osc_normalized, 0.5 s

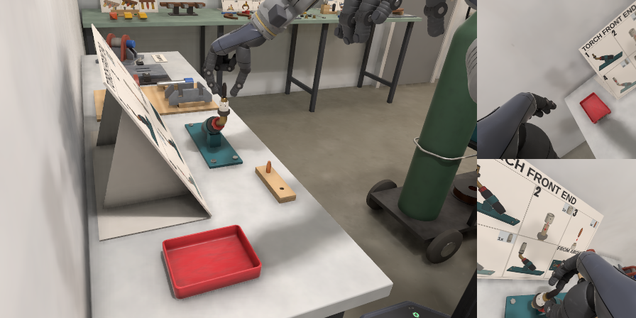R 588 -330 173, 8 -5 -100, 86 -49 9, 22, tips 15 28 124, 24 65 125, 6 66 125, -10 41 66, -22 39 60. L 520 31 360, 0 0 -100, -100 0 0, 96, tips 15 12 123, 21 -106 124, 4 -106 125, -13 -107 122, -28 -104 102. Base. Camera 812 355 421, -31 -81 -50, -94 33 5

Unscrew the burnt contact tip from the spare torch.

[0.009, 0.006, -0.004, 0.000, 0.002, -0.553, 0.52, 0.000, 0.000, 0.000, 0.000, 0.000, 0.000, 0.000, 0.000, 0.000, 0.000, 0.000, 0.000, 0.000, 0.000, 0.000, 0.000, 0.000, 0.000, 0.000, 0.000, 0.000, -1.00, 0.000, 0.000, 0.000, 0.000, 0.000, 0.000, 0.000, 0.000, 0.000, 0.000, 0.000, 0.000, 0.000, 0.000, 0.000, 0.000, 0.000, 0.000]
